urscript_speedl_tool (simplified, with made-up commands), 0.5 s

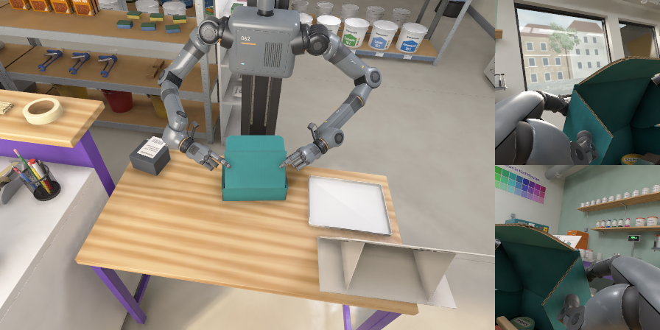R -72 838 772, 73 67 -12, 37 -54 -76, 2, tips 35 57 108, 30 111 120, 6 41 65, -13 38 60. L 182 840 781, -73 66 -18, 32 56 76, 4, tips 35 -56 109, 30 -111 120, 6 -41 64, -13 -37 59. Base. Camera 1752, 3 73 68, 100 -3 0

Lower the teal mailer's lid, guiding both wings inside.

right: speedl(in_tool([-0.020, -0.038, 0.024, -0.08, -0.31, -0.27]), a=5)
right: rq_move(250)
right: set_thumb([0.000, 0.000, 0.000])
right: set_index([0.000, 0.000, 0.000])
right: set_middle([0.000, 0.000, 0.000])
right: set_ring([0.000, 0.000, 0.000])
left: speedl(in_tool([-0.018, 0.036, 0.022, 0.08, -0.31, 0.27]), a=5)
left: rq_move(247)
left: set_thumb([0.000, 0.000, 0.000])
left: set_index([0.000, 0.000, 0.000])
left: set_middle([0.000, 0.000, 0.000])
left: set_ring([0.000, 0.000, 0.000])
set_base([0.000, 0.000, 0.000])
